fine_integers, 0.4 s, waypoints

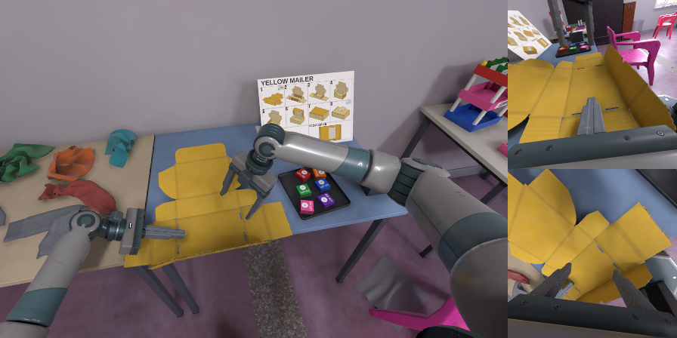R 579 -59 887, 3 36 -93, -77 -58 -25, 100. L 559 132 799, 0 -87 -50, -100 1 -1, 0. Base. Camera 130 -17 1515, 67 -15 -73, -21 -98 0
57895,-5946,88680,-25168,12001,1849,10015,55922,13176,79887,15738,-15926,9211,0,0,0,0

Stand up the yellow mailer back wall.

62832,-15071,88345,-18862,16832,6632,12800,55545,13156,78341,15994,-16125,8821,0,12,-1,-4
